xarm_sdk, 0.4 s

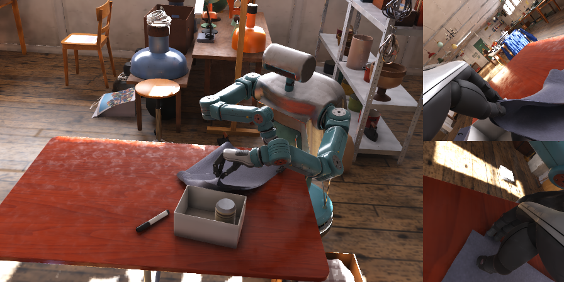R 425 135 759, 2 -13 -99, -12 98 -13, 40, tips 15 19 124, 21 73 125, 4 74 125. L 781 170 900, 27 -37 -89, -52 72 -46, 0, tips 14 -36 126, 20 -51 126, 5 -51 125. Camera 1559 921 1684, -59 -61 -52, -74 67 5
right.set_servo_cartesian([424.9, 135.4, 758.8, -172.4, 0.2, -173.1])
right.set_gripper_position(352)
right.move_thumb(15.1, 18.9, 123.9)
right.move_index(21.0, 73.2, 125.5)
right.move_middle(3.8, 74.1, 125.2)
left.set_servo_cartesian([780.5, 170.3, 900.4, -152.9, 0.1, -144.1])
left.set_gripper_position(0)
left.move_thumb(14.3, -35.9, 126.2)
left.move_index(19.7, -50.6, 125.6)
left.move_middle(4.5, -51.2, 125.5)

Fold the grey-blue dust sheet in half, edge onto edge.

right.set_servo_cartesian([424.9, 134.8, 756.5, -172.0, 0.1, -173.2])
right.set_gripper_position(365)
right.move_thumb(15.2, 19.0, 123.9)
right.move_index(21.0, 75.0, 125.7)
right.move_middle(4.8, 75.0, 125.2)
left.set_servo_cartesian([795.9, 161.2, 914.6, -150.4, 0.1, -142.1])
left.move_thumb(17.0, -58.0, 119.0)
left.move_index(20.0, -39.8, 121.5)
left.move_middle(4.7, -46.5, 123.2)
